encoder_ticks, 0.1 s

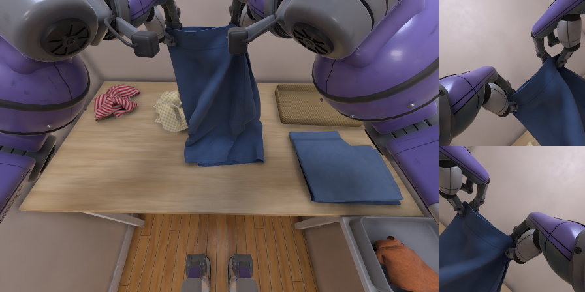R joints 88 29 -45 136 22 -98 49, 503 -42 1175, 56 9 -82, 79 24 56, 1, tips 16 39 123, 24 55 126, 6 56 124, -10 43 56. L joints 80 36 -34 139 28 -94 42, 502 93 1173, 56 -9 -82, -79 26 -56, 0, tips 16 -40 123, 23 -54 126, 6 -53 124, -10 -43 56. Torso joints 445. Base. Head 0 57. Camera 151 0 1315, 54 0 -84, 0 -100 0
3046,2383,1531,3595,2300,934,2607,1,16,39,123,24,55,126,6,56,124,-10,43,56,2955,2457,1665,3630,2364,982,2521,0,16,-40,123,23,-54,126,6,-53,124,-10,-43,56,445,0,0,2048,2048,2699

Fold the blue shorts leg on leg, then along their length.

3093,2372,1544,3592,2302,924,2595,0,18,58,115,21,43,120,5,47,120,-10,43,56,3007,2445,1677,3627,2369,970,2510,0,17,-60,115,21,-42,120,6,-45,120,-10,-42,56,445,0,0,2048,2047,2698
